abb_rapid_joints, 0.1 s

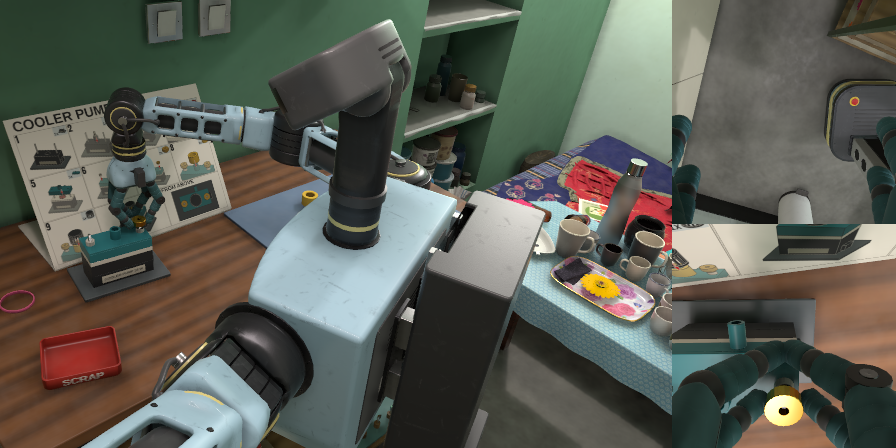R joints 84 32 -78 67 -98 96 -28, 583 -207 116, 0 -1 -100, -46 -89 1, 0, tips 18 -5 131, 19 6 132, -19 18 131, -19 -18 130. L joints 30 119 -27 112 -65 86 -83, 337 472 221, 0 0 -100, 0 -100 0, 112, tips 19 66 131, 19 -66 131, -19 -66 131, -19 66 131. Torso joints 643. Base. Camera -160 576 811, 32 -78 -55, -89 -44 11
T_ROB_R: MoveAbsJ [83.9,31.7,-78.3,67.5,-98.3,96.2,-27.8], vmax, fine, tool0;
T_ROB_R: g_MoveTo 0.0;
T_ROB_R: Set_thumb [18.2,-4.9,131.2];
T_ROB_R: Set_index [18.6,5.8,131.5];
T_ROB_R: Set_middle [-18.6,17.7,130.8];
T_ROB_R: Set_ring [-18.6,-17.9,130.4];
T_ROB_L: MoveAbsJ [30.4,119.2,-27.5,112.0,-64.5,86.3,-83.3], vmax, fine, tool0;
T_ROB_L: g_MoveTo 111.7;
T_ROB_L: Set_thumb [18.6,66.1,131.0];
T_ROB_L: Set_index [18.6,-66.1,131.0];
T_ROB_L: Set_middle [-18.6,-66.1,131.0];
T_ROB_L: Set_ring [-18.6,66.1,131.0];
Set_torso [642.8];
Set_base [0.0,0.0,0.0];

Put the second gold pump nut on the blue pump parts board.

T_ROB_R: MoveAbsJ [84.2,31.2,-78.6,67.2,-98.0,95.6,-40.0], vmax, fine, tool0;
T_ROB_R: Set_thumb [18.2,5.9,125.9];
T_ROB_R: Set_index [18.6,-11.2,122.3];
T_ROB_R: Set_middle [-18.6,2.2,124.7];
T_ROB_R: Set_ring [-18.6,-3.8,125.5];
Set_base [0.1,0.0,0.0];
